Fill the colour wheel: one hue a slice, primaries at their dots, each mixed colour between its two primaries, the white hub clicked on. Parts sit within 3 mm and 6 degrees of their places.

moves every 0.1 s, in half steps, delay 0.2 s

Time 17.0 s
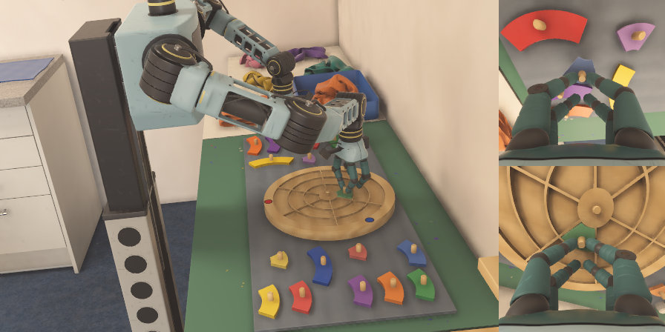C527 R549685581498600500454499589010t519487631i519513631m481510630r481490631e513612515 L511682667501600500490500401009t519513631i519487631m481490630r481510631e455589703

Ri500502500m500504500r500496500 Li500505498m500502499
Lt500497499m500502499r500498499
R499498497m500502501
R499492497r500499501
R499484497 Li500505499
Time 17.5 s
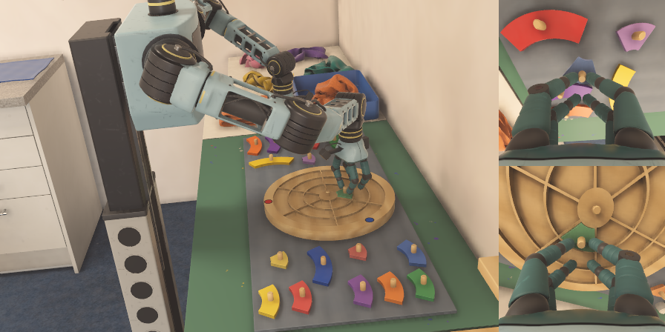C527 R549686581498600500454499589019t519482631i519517631m481516630r481484631e513612515 L511682667501600500490500401008t519513631i519488631m481492630r481509630e455589703

R499468497 Lt500496499m500501500r500499500
R499456497
R499462497
Lt500498499i500505498
Li500504498m500499500r500501500
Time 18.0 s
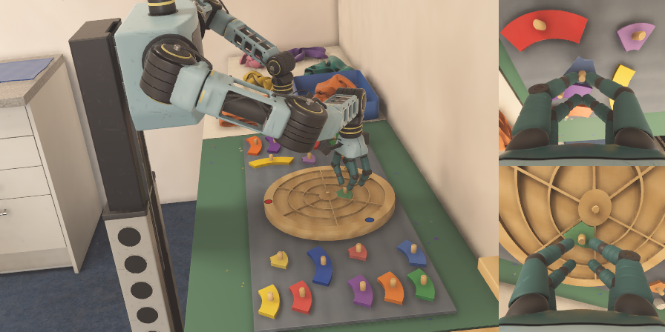C527 R549682581499600500454499589019t519482631i519517631m481517631r481483632e514611514 L511682667501600500490500401008t519512631i519488632m481493630r481508630e455589703

hold
Lt500498500i500503499m500498501r500502501
hold
R498496487t500498500i500502500m500502500r500498500 Lt500497499i500505499m500501500r500499500
R498494466499504497500 Li500504499m500501500r500499500
